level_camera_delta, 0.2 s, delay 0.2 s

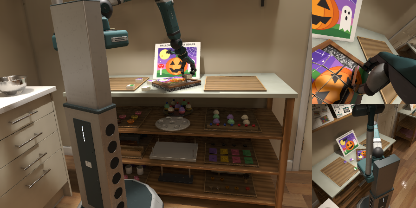R 190 322 1597, -12 99 3, 89 9 44, 44, tips 15 16 124, 21 75 125, 4 74 125. Base. Camera 402, -2 31 95, 100 6 0

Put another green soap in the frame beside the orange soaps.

R500519501500500500485t501508499i500496499m500497499 B500500500
